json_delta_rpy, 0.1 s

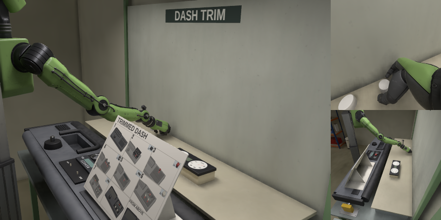R 719 -394 891, 61 29 -74, 43 -90 0, 34, tips 15 13 124, 15 80 125, 6 44 74, -10 40 66. Base. Camera -782 -1231 1505, 85 46 -27, 48 -88 1

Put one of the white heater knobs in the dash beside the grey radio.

{"arm": {"grip": 0.36}}
